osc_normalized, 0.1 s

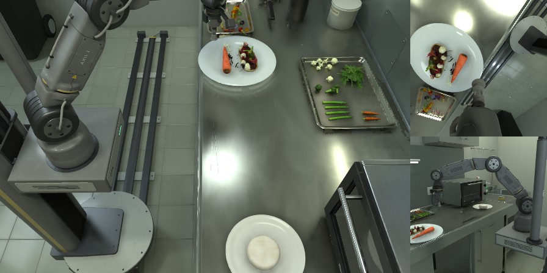R 506 341 1085, 0 0 -100, -73 -69 0, 40. Base. Camera 481 -581 1745, -1 61 -79, 100 0 -1

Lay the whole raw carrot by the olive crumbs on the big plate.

done
